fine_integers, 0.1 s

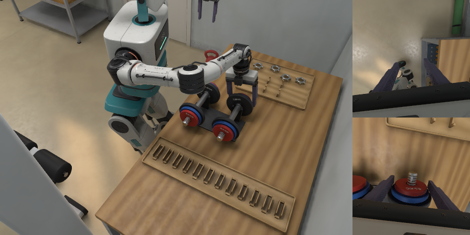R 539 -69 80, 20 -6 -98, 94 -28 21, 101. L 269 481 158, 0 0 -100, 98 -17 0, 75. Base. Camera 470 -989 988, -17 63 -76, 97 25 -1
53891,-6921,8042,23797,17772,1847,10113,26945,48077,15767,24069,20179,-6,7458,0,0,0

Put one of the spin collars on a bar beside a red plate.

53869,-6882,8035,23797,17770,1846,10113,26946,48081,15778,24069,20179,-5,7458,0,-2,2
